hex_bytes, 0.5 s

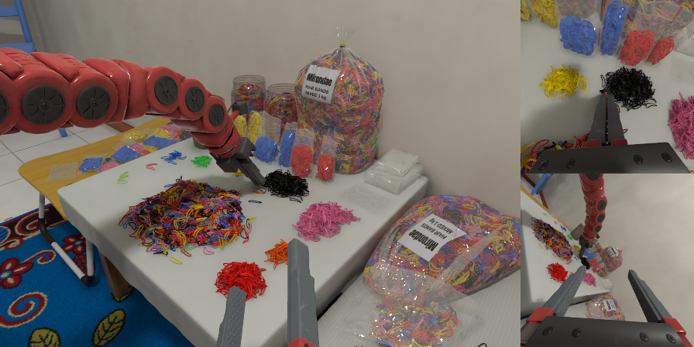R 3 259 244, 7 -7 100, 64 -76 -9, 80. L -8 423 693, 43 82 38, 85 -23 -47, 1. Camera 440, 0 51 86, 100 1 0

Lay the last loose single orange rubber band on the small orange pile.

80080080080080080000085F858656800800800FFF
